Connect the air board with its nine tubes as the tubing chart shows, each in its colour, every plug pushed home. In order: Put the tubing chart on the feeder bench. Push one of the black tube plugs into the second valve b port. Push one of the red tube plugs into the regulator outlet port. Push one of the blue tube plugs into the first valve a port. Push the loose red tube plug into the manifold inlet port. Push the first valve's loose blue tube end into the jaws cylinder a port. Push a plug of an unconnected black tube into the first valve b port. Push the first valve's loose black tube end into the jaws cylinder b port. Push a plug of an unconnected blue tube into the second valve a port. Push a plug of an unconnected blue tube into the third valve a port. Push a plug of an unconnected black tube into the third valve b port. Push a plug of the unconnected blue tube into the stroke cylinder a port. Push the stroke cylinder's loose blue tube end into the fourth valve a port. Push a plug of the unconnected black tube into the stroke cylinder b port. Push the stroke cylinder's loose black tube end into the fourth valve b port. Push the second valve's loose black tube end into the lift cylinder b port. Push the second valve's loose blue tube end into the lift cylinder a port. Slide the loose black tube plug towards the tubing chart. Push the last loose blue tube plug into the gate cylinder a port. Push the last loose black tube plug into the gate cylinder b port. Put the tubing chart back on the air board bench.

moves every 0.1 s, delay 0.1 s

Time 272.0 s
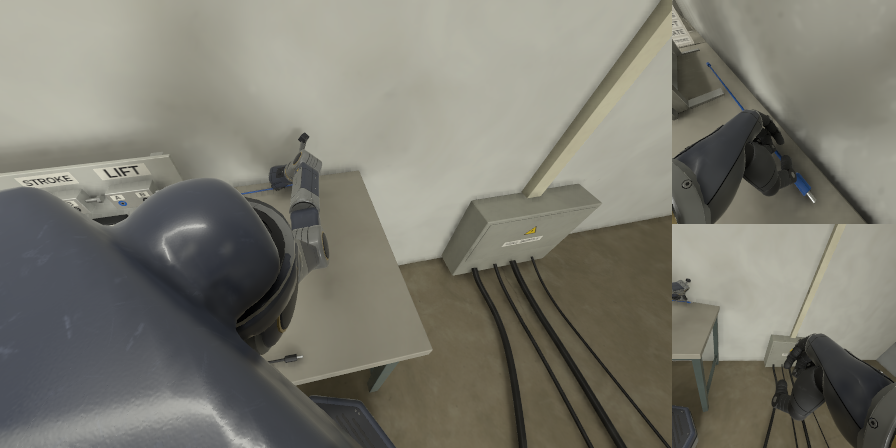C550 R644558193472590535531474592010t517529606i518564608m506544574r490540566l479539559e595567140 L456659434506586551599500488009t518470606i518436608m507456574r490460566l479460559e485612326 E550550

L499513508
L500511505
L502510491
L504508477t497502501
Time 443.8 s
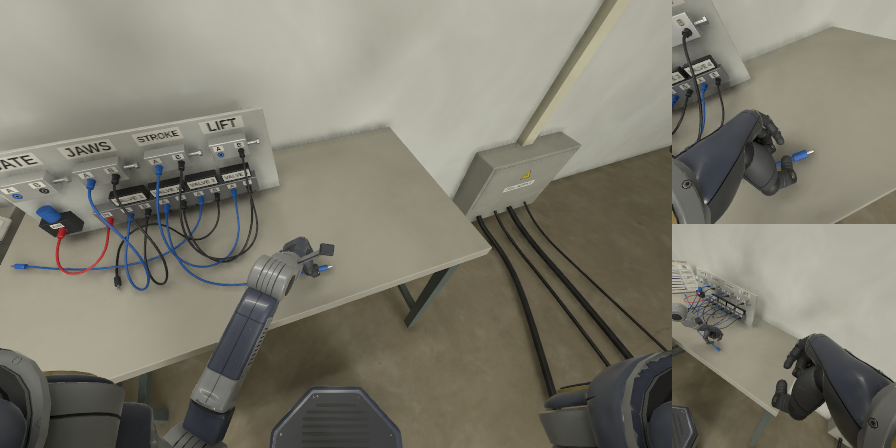C553 R620558315455590501450474582010t517529606i518564608m506544574r490540566l479539559e628566243 L488651334536593510528500404010t518471606i518436608m506456574r490460566l479461559e445631235 E500552

hold
L502513501500502500500t500502500i500498500
L506525502500504500500
L507524502500504500500
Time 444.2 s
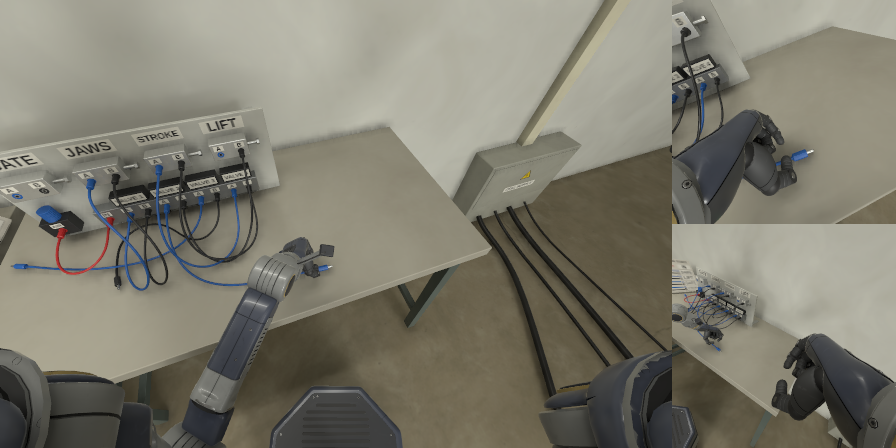C552 R620558315456590501450474582010t517529606i518564608m506544574r490540566l479539559e628566243 L488653334536593510526500404010t518471606i517435608m506456574r490460566l479461559e445631235 E500552

L506519502
L505515501
L504511500501500500500
L502506500
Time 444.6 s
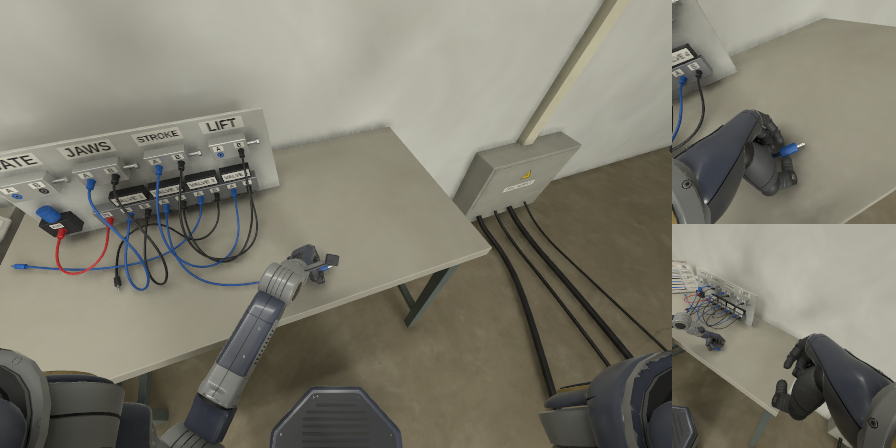C553 R620558315455590501450474583010t517529606i518564608m506544574r490540566l479539559e628566242 L491663335536593508523500403012t518472606i518434608m506456574r490460566l479461559e444631235 E500552

hold
hold
hold
Lt500495500i500505500
hold
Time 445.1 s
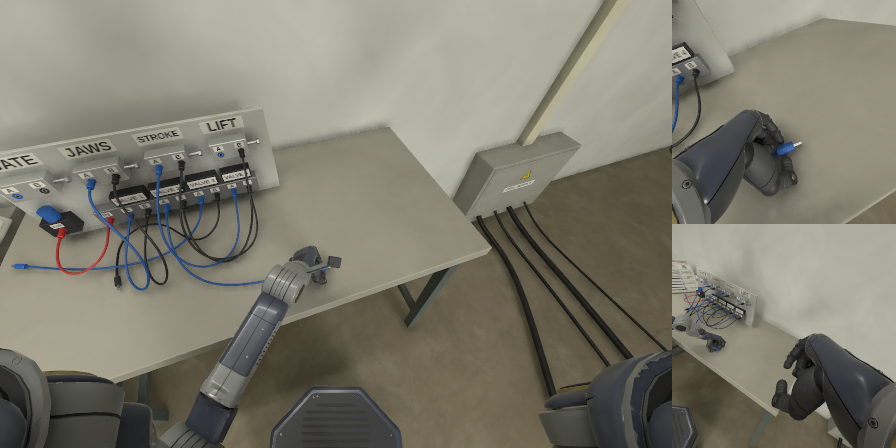C552 R620558315455590501450474582010t517529606i518564608m506544574r490540566l479539559e628566243 L492664335536593509523500403012t518472606i518434608m506456574r490460566l479461559e444631235 E500552

hold
Li501505500
Li501505500
Lt500499500
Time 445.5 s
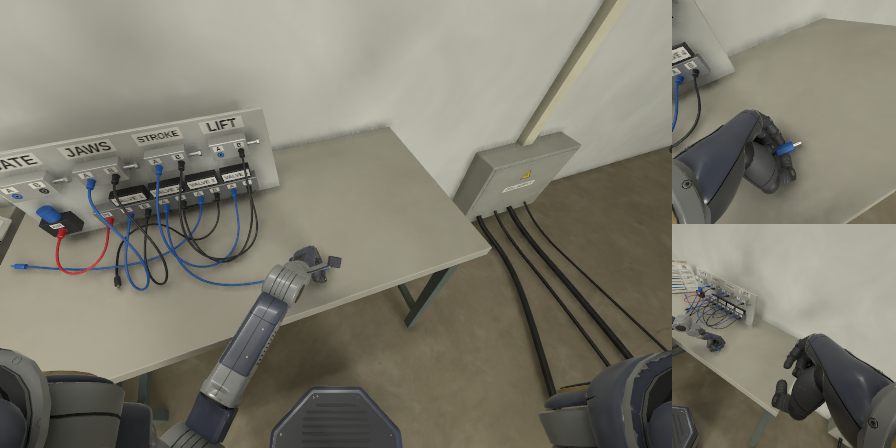C552 R620558315455590501450474582010t517529606i518564608m506544574r490540566l479539559e628566243 L492664335536593509523501403005t518468606i518440608m506456574r490460566l479461559e444631235 E500552

Lt500499499i500503498
Lt501489495i502510494m500500498r500499498l500500498
L499496498500500498500t502482490i504517489m500500497r500500497
L498486499501500494500t502481490m500500497l501500497
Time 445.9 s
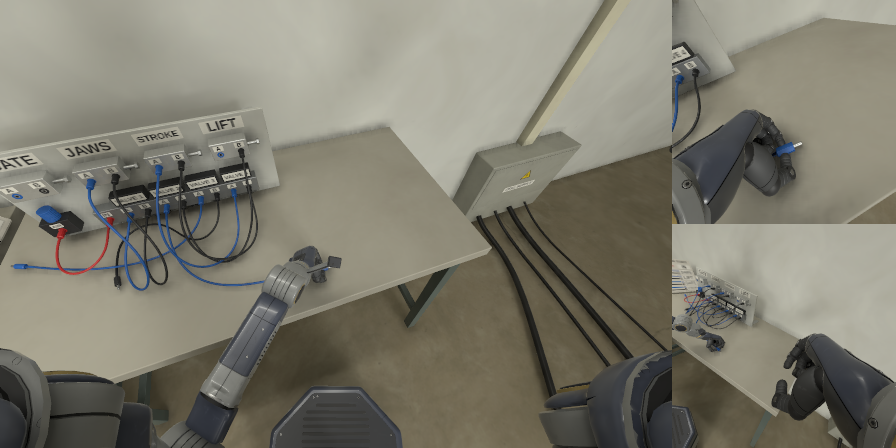C553 R620558315455590501450474582010t517529606i518564608m506544574r490540566l479539559e628566243 L492664335537593509523500403002t518466605i519442607m506456573r490460565l478461558e444631235 E500552

L493473501502497493500t501485492i502514492m500500497r500500497l501499497
L487463504502493494500t501490496i502510496m500500497r500500497
L482457508502490496500t501491496i502509496m500500497l501499498
L479454511501487497500m500500497r500500497l500500498
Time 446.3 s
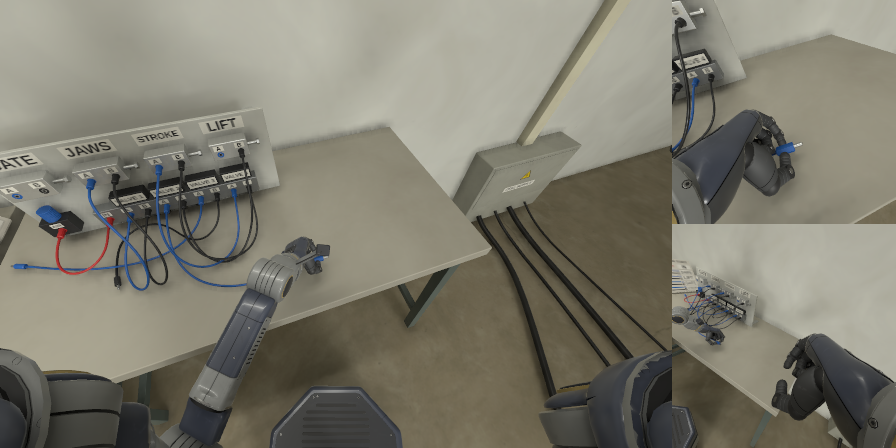C553 R620558315456590501450474582010t517529606i518564608m506544574r490540566l479539559e628566243 L489651337544589514530500405001t518466605i520442608m506456569r490460561l479460555e444631235 E500552

L476455511501485498500t501490495i501511494m500500497l500500498e541499512
L473458511501484498500t501488494i501513492m500500497r500499497l500500498e545496515
L473463510500483499500t502485492i502515490m500500497l500499498
L473469512500482500500t502486493i501514491m500500497r500499498
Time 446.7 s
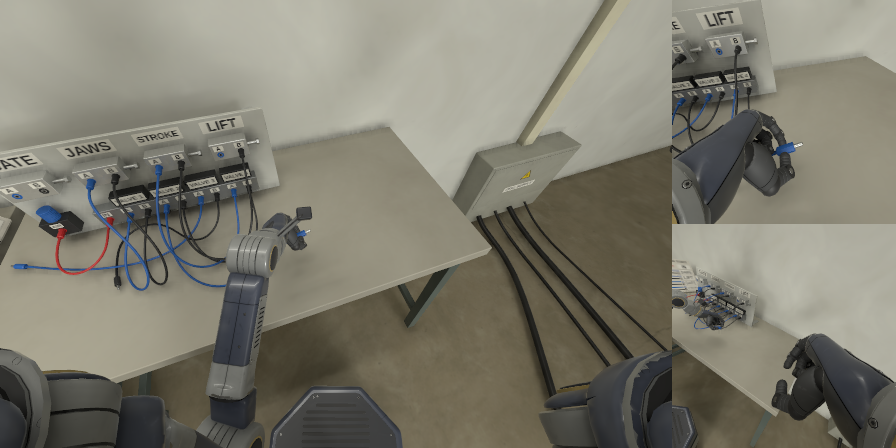C553 R620558315455590501450474583010t517529606i518564608m506544574r490540566l479539559e628566243 L478632343543587526552500414001t518466605i522442608m507456565r490459558l479459553e459630239 E500552

L475474513500481500500t503486492i500515491m500499498r500499498
L475478514500481500500t503483491i502516490l500499499
L475481514501482500500t503481489i503518488r499499499
L475482514501482500500t503479488i505520487r499498499
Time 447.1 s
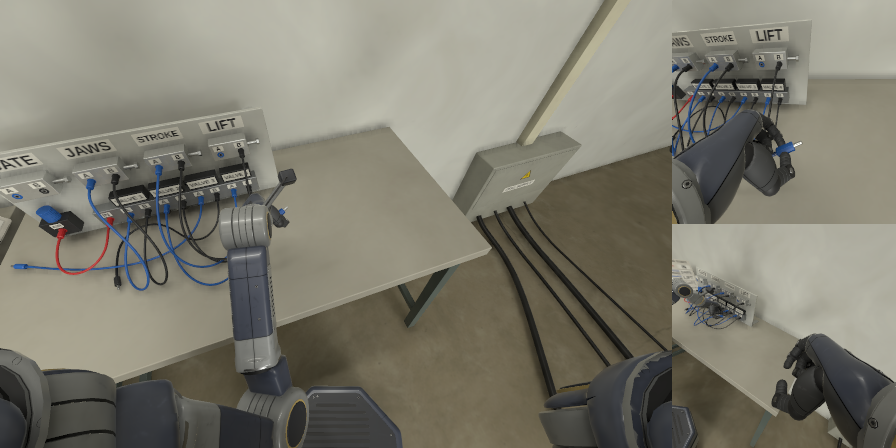C553 R620558315455590501450474583010t517529606i518564608m506544574r490540566l479539559e628566242 L466620349534587537574500432001t518465605i519442607m507455563r490458556l478458551e477625250 E500552

L474483514500481500500t503480488
L475483513500481500500t502483491i503517490m500499499
L476484513500482500500t502488494i503513493l500500499
L476485514500482500500t501489494i502512493
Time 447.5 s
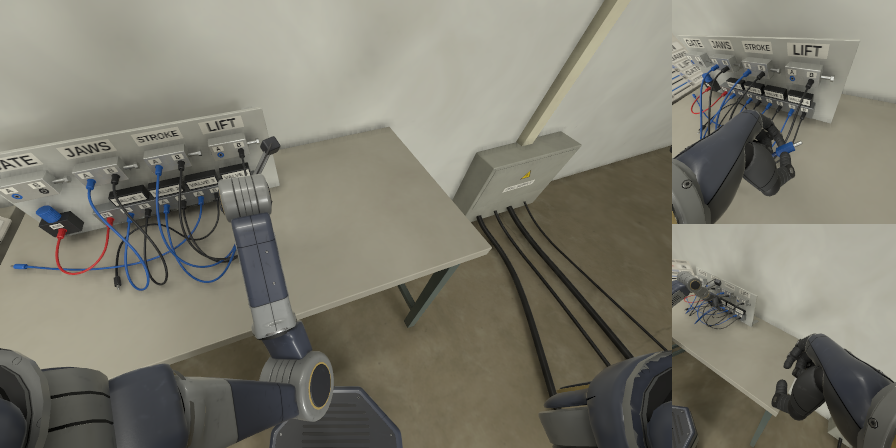C553 R620558315455590501450474583010t517529606i518564608m506544574r490540566l479539559e628566242 L455613356522587545590499456002t518465605i519443608m507455562r490457555l478458551e486618261 E500552

L477486515500482500500t501491496i502509495
L477488515500481499500
L477491516500481498500i498510494l501500501
L477495517499482497500
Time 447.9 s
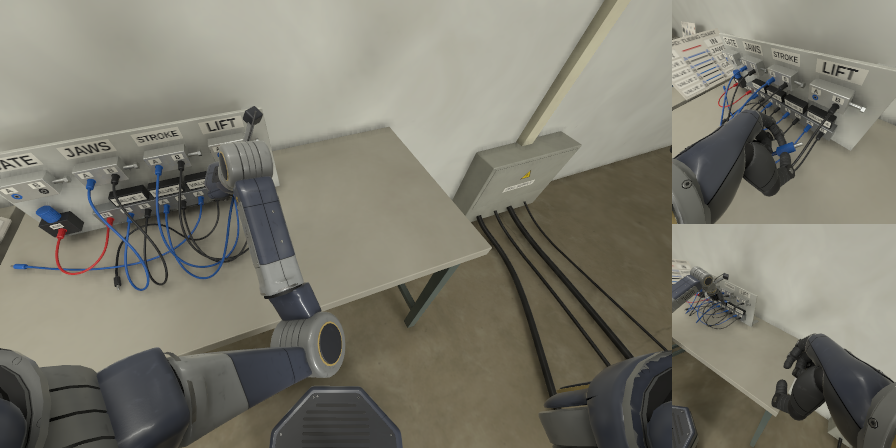C553 R620558314455590501450474583010t517529606i518564608m506544574r490540566l479539559e628566242 L444607363510587549599498484002t518466606i519442608m506454562r490457555l478458550e490609273 E500552

L478500518498483496500
L479505519498483495500
L480508519498483494500
L481511520498483493500
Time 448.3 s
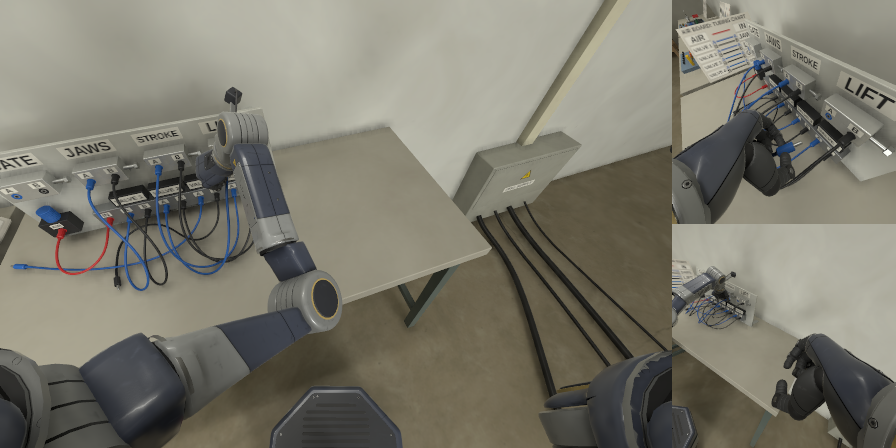C553 R620558314455590501450474583010t517529606i518564608m506544574r490540566l479539559e628566242 L436608371503588548599492507003t518466606i518442608m506454562r489456556l478458551e489600286 E500552

L482512522498485493500t502489495i503512493m500501501
L483513524499488495500i502511493
L486512524499493497500t502487494i502513492e482481521
L489510522t502485492i499515490e484485516
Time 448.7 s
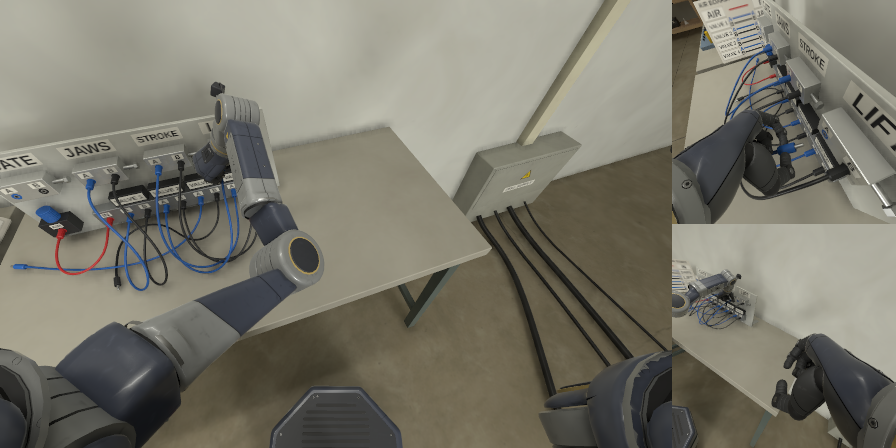C553 R620558314455590501450474583010t517529606i518564608m506544574r490540566l479539559e628566242 L428613381501589546594484530002t518466606i523443608m507455563r489456556l478458551e482591298 E500552

L493506515t502483490i504516489
L497502505501500500500t502481489i504518488
Lt502482490
L500500498t502487493i503514491m500499499r500500499l500500499
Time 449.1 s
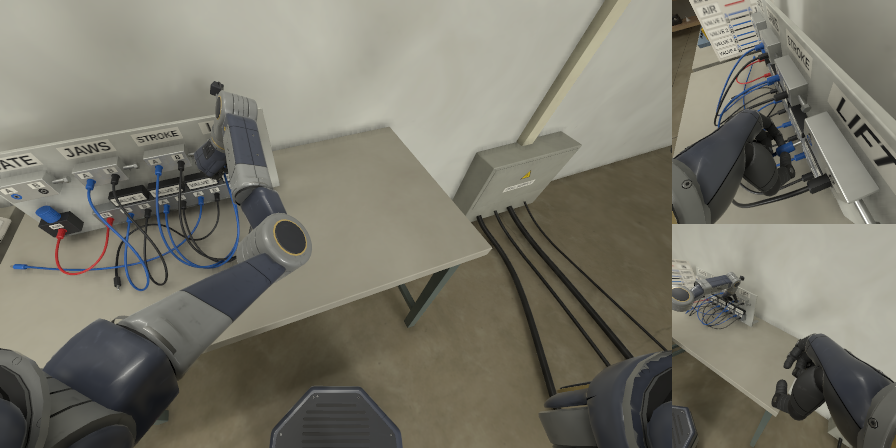C553 R620558314455590501450474582010t517529606i518564608m506544574r490540566l479539559e628567242 L425617388501589545593483533001t518465605i519443608m507455563r489456556l478458551e477586302 E500552

Lt501491496i502510494
L498501501i502509495
L497504505t501491496
L496504506l500500501
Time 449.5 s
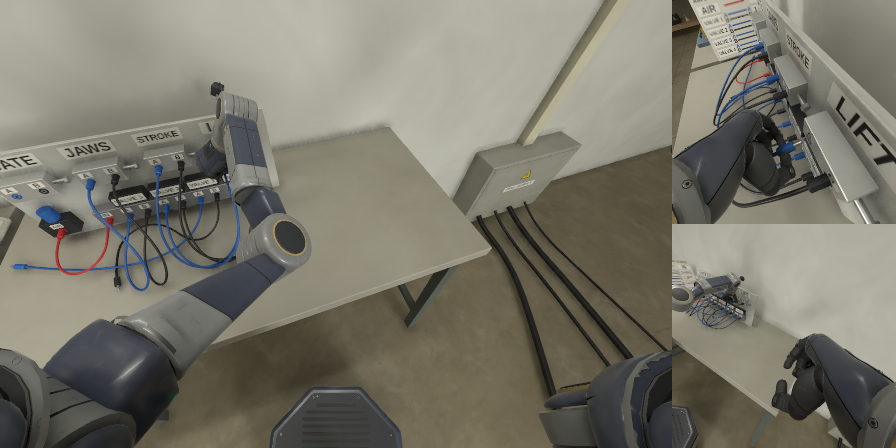C553 R620558314455590501450474583010t517529606i518564608m506544574r490540566l479539559e628567242 L425617389501589545593483532002t519466606i519442608m506454562r490457555l478458550e477587303 E500552

L496502504
L497500502
L498499501
L498499502
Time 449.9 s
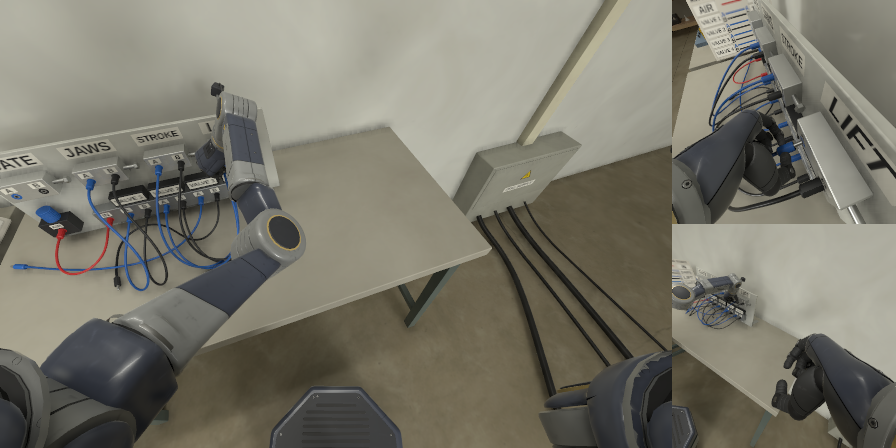C553 R620558314455590501450474582010t517529606i518564608m506544574r490540566l479539559e628567242 L424618391501589545593483533003t519466606i520442608m506454562r490457555l477458551e475585304 E500552

L498499502
L498498502
L499496502t502489495i501512493m500501501r500500501
L499496503t503487494i502514491
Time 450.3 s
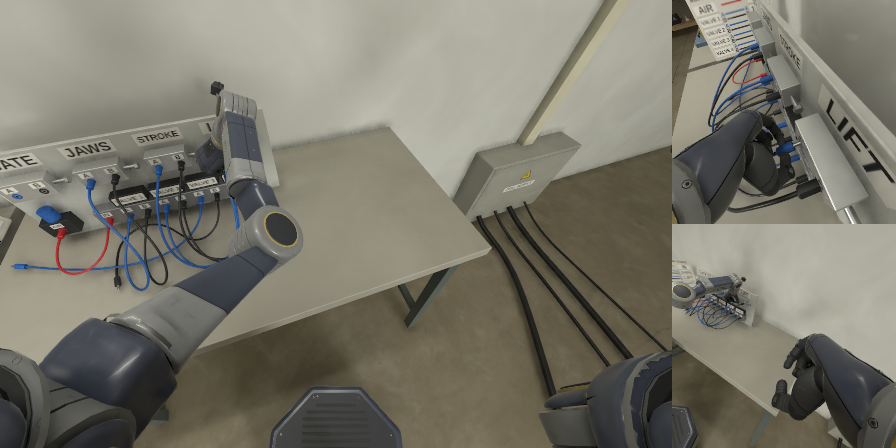C553 R620558314455590501450474582010t517529606i518564608m506544574r490540566l479539559e628567242 L424618392501589545593483533002t518466605i520442608m506454562r490457555l477458551e474585305 E500552

L498496503t503485492i503516489
Lt503482490i504518488
L498498502t503481489i504519487
Lt503480488i504520486
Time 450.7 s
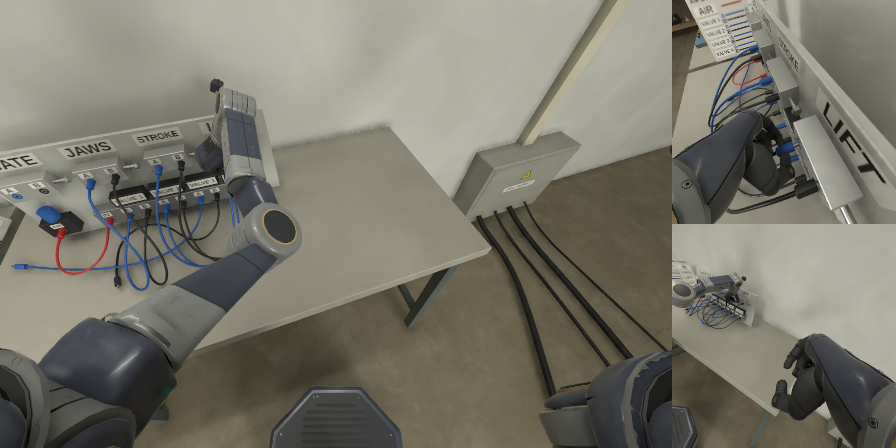C553 R620558314455590501450474582010t517529606i518564608m506544574r490540566l479539559e628567242 L424617393501589545593483533001t518465605i518442607m507455563r490457556l477458551e473584306 E500552

hold
L499498500i504520486
L499497500
L498496500
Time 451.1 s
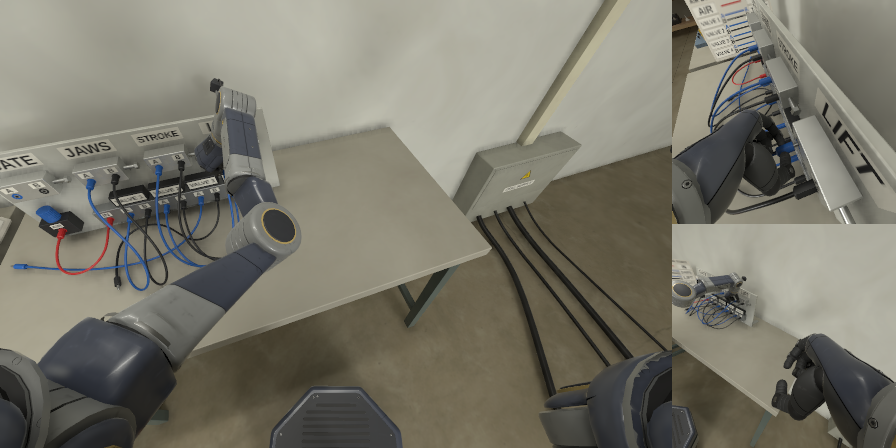C553 R620558314455590501450474582010t517529606i518564608m506544574r490540566l479539559e628567242 L424617393501589545593483533001t518465605i519442607m507455563r490457556l477458551e473583306 E500552

hold
L497497502
L497497504
L496497506
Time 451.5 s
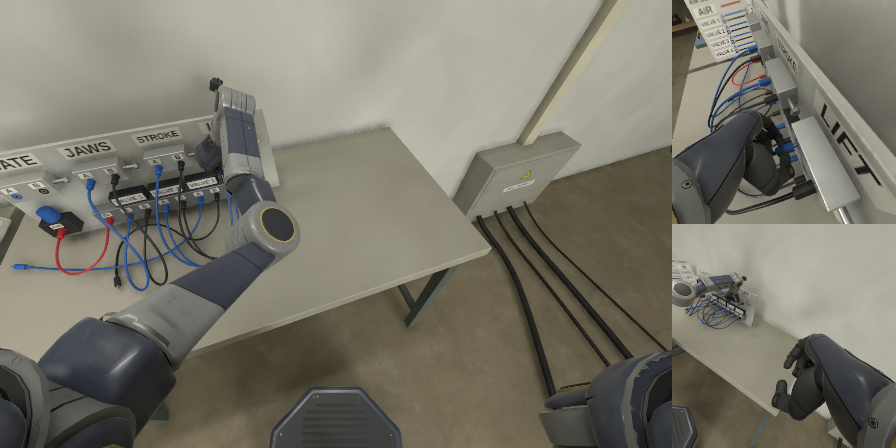C553 R620558314455590501450474582010t517529606i518564608m506544574r490540566l479539559e628567242 L423617394501589545593483533001t518465605i519442607m507455563r490457556l477458551e472583306 E500552

L496496508
L496495509
L496496508
L496496506
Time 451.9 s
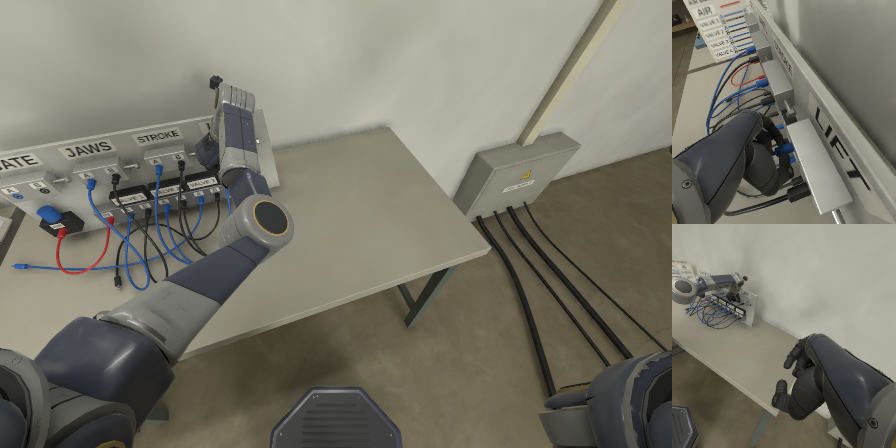C552 R620558315455590501450474582010t517529606i518564608m506544574r490540566l479539559e628567243 L423616396501590545593483533001t517465605i518442607m507455563r490457556l477458551e470581308 E500552

L496497506
L497498506
L497498507
L498497507
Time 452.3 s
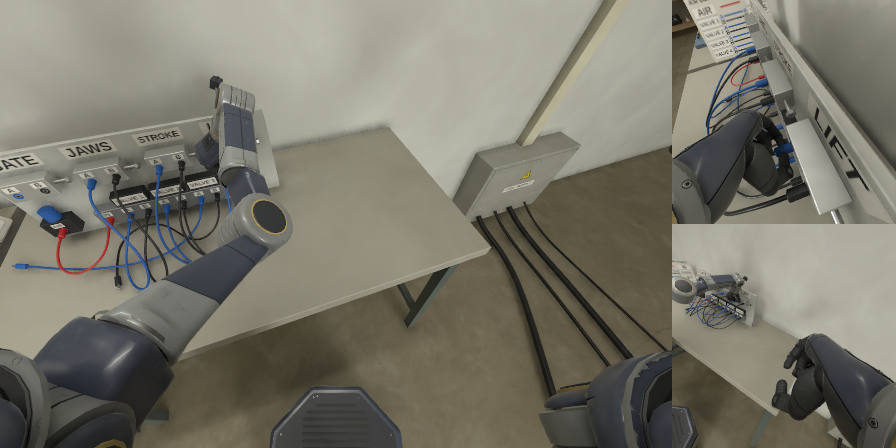C552 R620558315455589501450474582010t517529606i518564608m506544574r490540566l479539559e628567243 L422616397501589545593483533001t516465605i518442607m507455563r490457556l477458551e469581309 E500552

L498496507
L497496507
L498497504
L499499499
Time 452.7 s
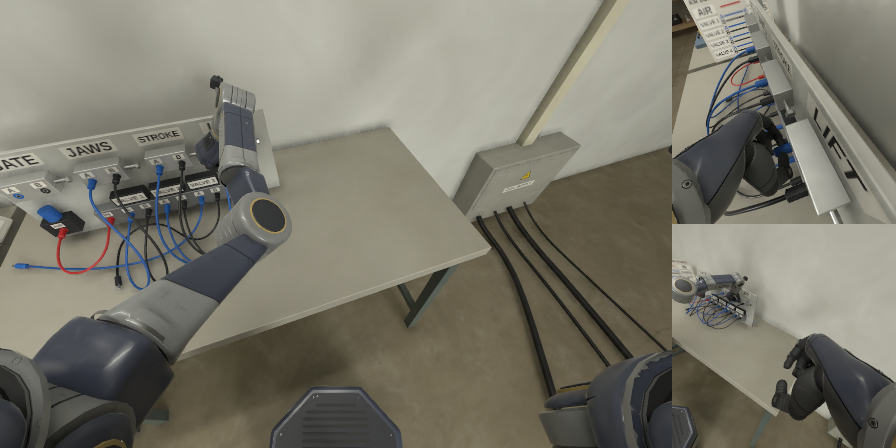C552 R620558315455590501450474582010t517529606i518564608m506544574r490540566l479539559e628567243 L423616397501589545593483533001t516465605i518442607m507455563r490457556l477458551e469580309 E500552

L500499497
L500499498
Lt503480488
hold
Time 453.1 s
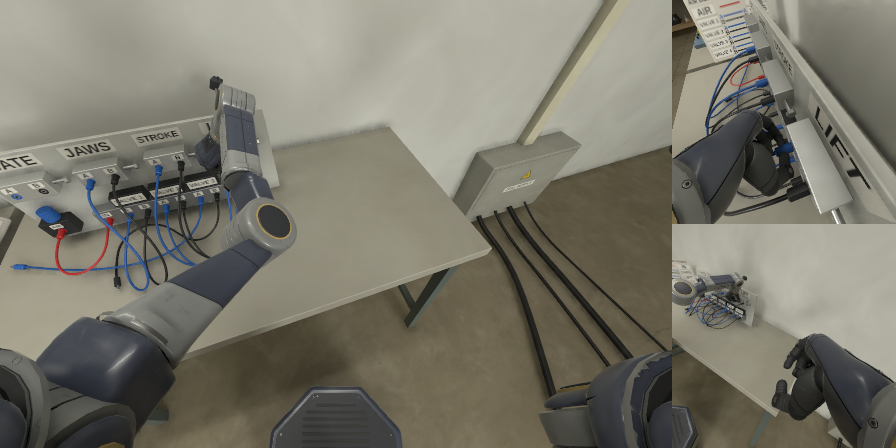C553 R620558315456590501450474583010t517529606i518564608m506544574r490540566l479539559e628566242 L423616395501589545593483533001t517465605i519442607m507455563r490457556l477458551e471582307 E500552

hold
Lt501489495i502511494
Lt501500500i500501500
Lt500502500i500499500
Lt501503501i500498500
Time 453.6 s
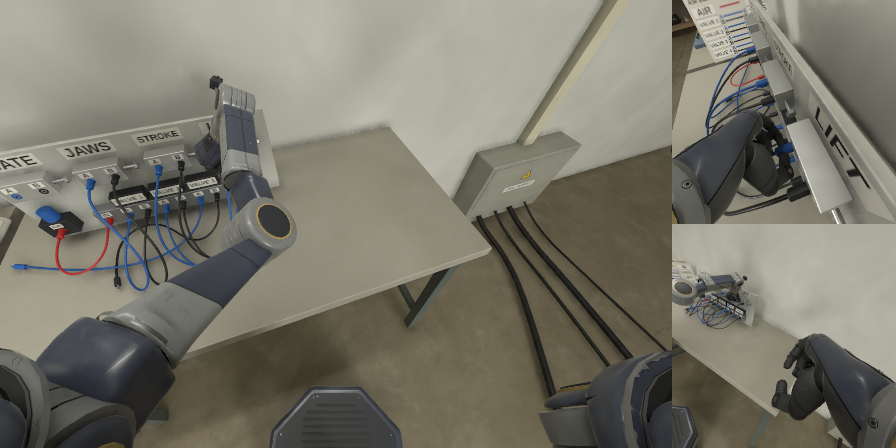C553 R620558314455590501450474582010t517529606i518564608m506544574r490540566l479539559e628567242 L423616395501589545593483533002t517465606i518441608m507455563r490457556l477458551e471582307 E500552

Lt500504501i500498499
Lt500504500i500497499
Lt500502499
L499500498
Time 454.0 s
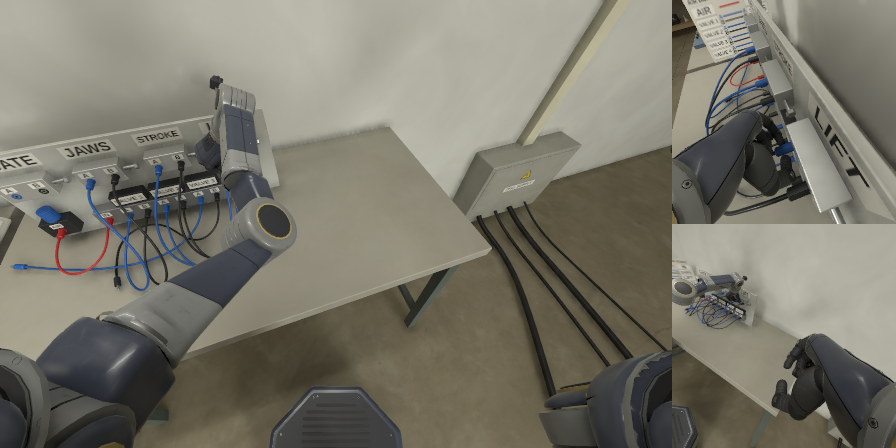C553 R620558314455590501450474583010t517529606i518564608m506544574r490540566l479539559e628567242 L423616395501589545593483532009t517470606i518438608m507455563r490457556l477458551e471582307 E500552

Li499499500m500501505r500502503l501502503
Lt500500501m500502507r500501503l501503504
L499493496m500501509r500502506l501501504
L499482491i500499500r500501503l501502503
L498473484500502501500m500499504r500500502l501501505
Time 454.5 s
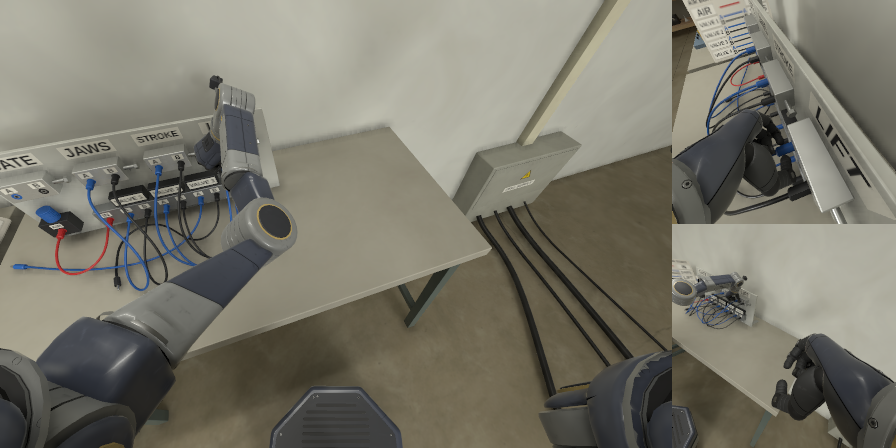C553 R620558314455590501450474583010t517529606i518564608m506544574r490540566l479539559e628567242 L423615395501589545593483533009t517470606i518436607m507457570r490458559l478460554e472582306 E500552

L496470478499505505500r500500502e516503493
L493473476498509508500m500500502e516508490
L490481477497512510500r500500502e512514488
L488485478497514511500r500500502
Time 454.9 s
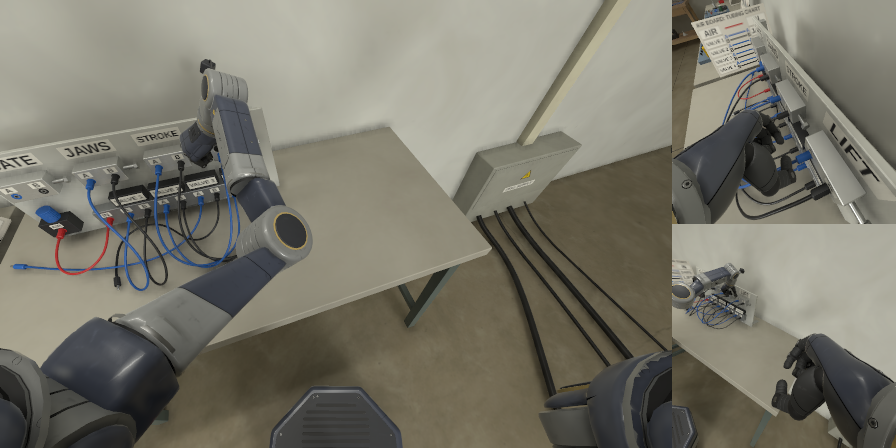C553 R620558314455590501450474582010t517529606i518564608m506544574r490540566l479539559e628566242 L422604388499589545595488527009t517470606i518435608m507456573r490459562l479461559e478584303 E500552

L488486478498514512500r500500502
L488487478498514512500
L489487477497514512500r500501501
L489486477497514512500r500501501
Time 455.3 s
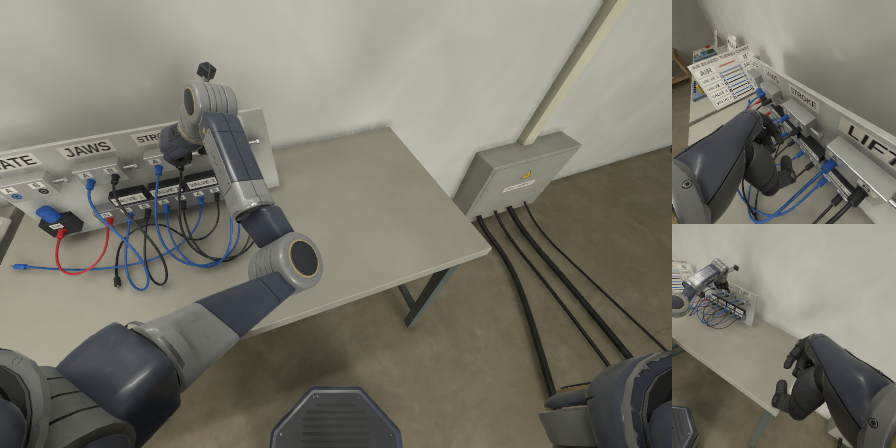C553 R620558314455590501450474582010t517529606i518564608m506544574r490540566l479539559e628566242 L416597377492590542600508504009t517470606i518435608m507457574r490459565l479461559e482593297 E500552

L488485478498514511500
L487485478498514511500
L487486477498514512500
L487487477497514512500
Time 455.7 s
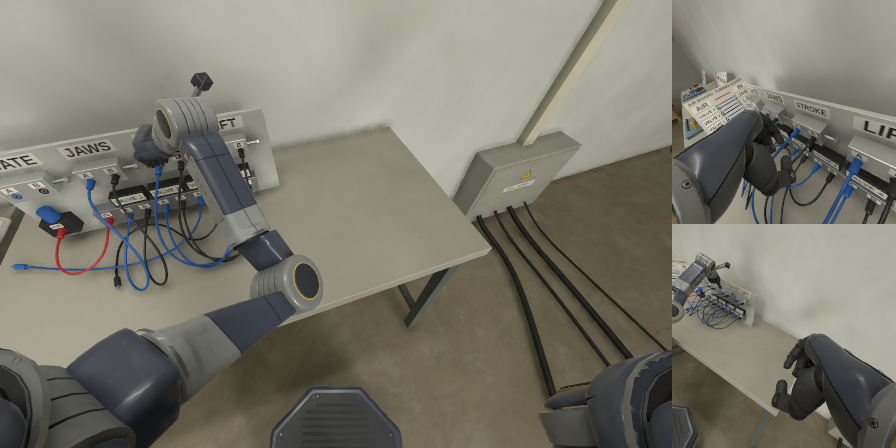C553 R620558314455590501450474582010t517529606i518564608m506544574r490540566l479539559e628566242 L411590367484590541595525481009t517470606i518435608m507457574r490460566l479461559e481600292 E500552

L488487477497514511500
L488487476498514511500
L487486476498514512500
L487486477497514512500e491507499
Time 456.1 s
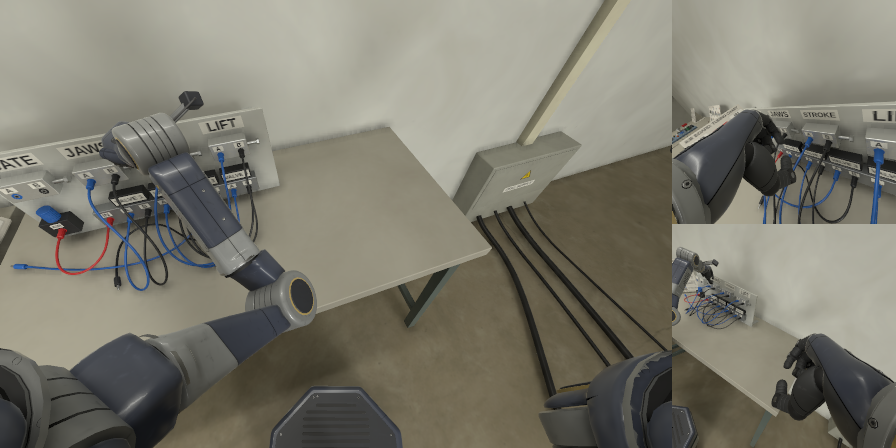C553 R620558314455590501450474582010t517529606i518564608m506544574r490540566l479539559e628566242 L406584357477588542583540460009t517470606i518435608m507457574r490460566l479461559e478606288 E500552

L487487477497514511500
L487487477498514511500
L488487477498514511500
L490487480498512510500
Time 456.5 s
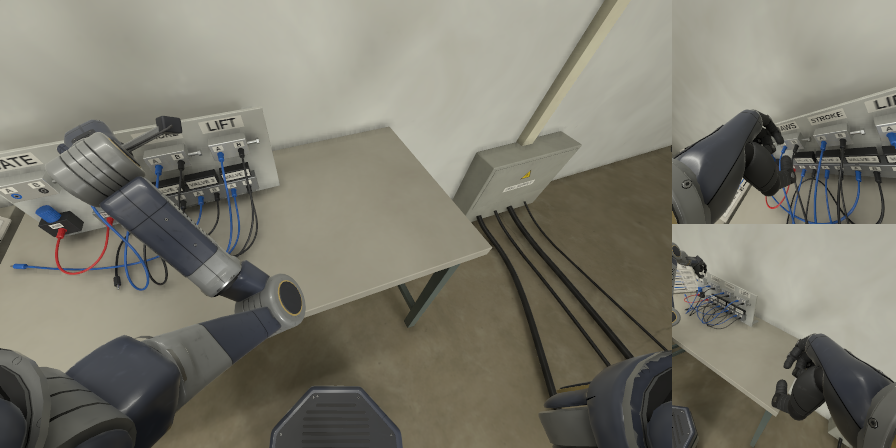C553 R620558314455590501450474583010t517529606i518564608m506544574r490540566l479539559e628566242 L400578348471585545563552443009t517470606i518435608m507457574r490460566l479461559e473609288 E500552

L492489483498510508500
L494493488499507505500
hold
hold
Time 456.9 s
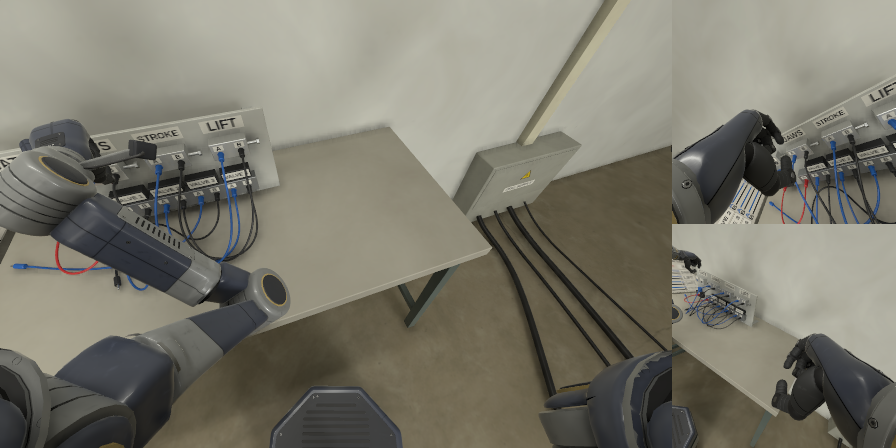C553 R620557314455590501450474582010t517529606i518564608m506544574r490540566l479539559e628566242 L397573341468582547547557433009t517470606i518435608m507457574r490460566l479461559e466609291 E500552

L499500499500500500500
hold
E491499
E468497
E441494
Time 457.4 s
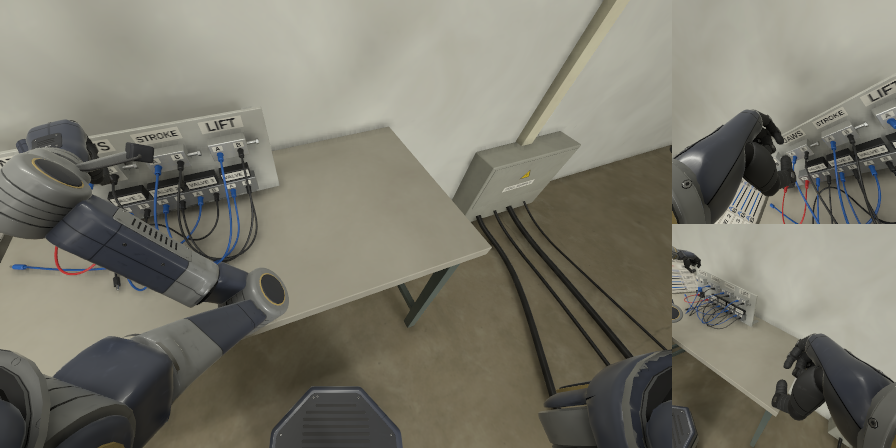C552 R620558315455590501449474582010t517529606i518564608m506544574r490540566l479539559e628566243 L396573340467582547547557433009t517470606i518435608m507457574r490460566l479461559e466609290 E500552

E426492
E433493
E457496
hold
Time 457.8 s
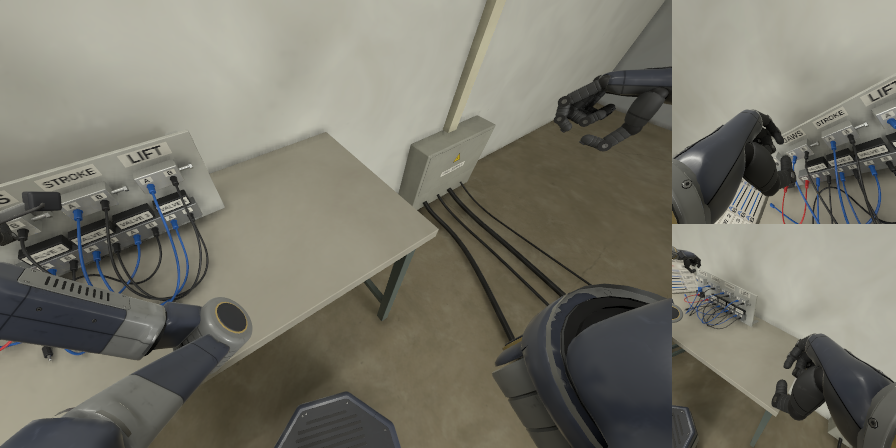C551 R592558343457590489429474565010t517529606i518564608m506544574r490540566l479539559e619567276 L370574307456582537563557448009t517470606i518435608m507457574r490460566l479461559e450610278 E484550

hold
hold
hold
hold
hold
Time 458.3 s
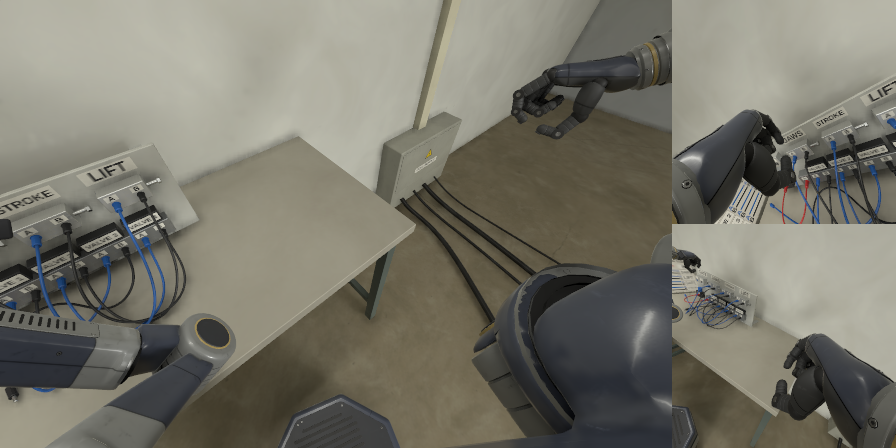C551 R583558350458590486424474560010t517529606i518564608m506544574r490540566l479539559e616567285 L365574297453582533567557453009t517470606i518435608m507457574r490460566l479461559e447610274 E480550

hold
B500504502
B499511505
B499518508
B498525511
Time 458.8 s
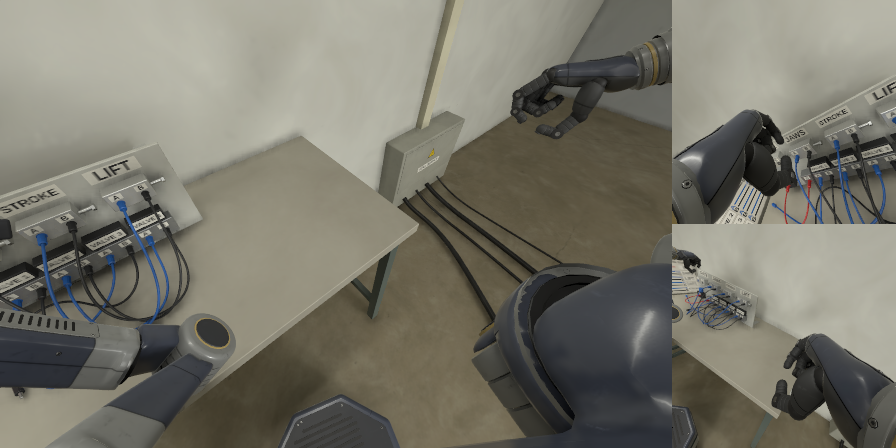C551 R583559349458589485424474560010t517529606i518564608m506544574r490540566l479539559e615567284 L364573297453582533567558452009t517470606i518435608m507457574r490460566l479461559e446610274 E480550

B498531514
B497537516
B497542519
B496547521
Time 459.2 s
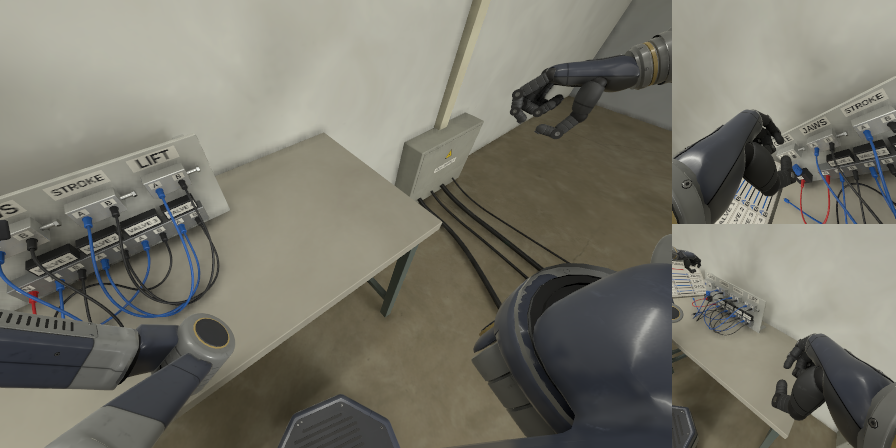C551 R583558349458590486424474560010t517529606i518564608m506544574r490540566l479539559e615567284 L364574296453582533567557453009t517470606i518435608m507457574r490460566l479461559e446610274 E480550

B496552523
B496557525
B495561528
B494564529
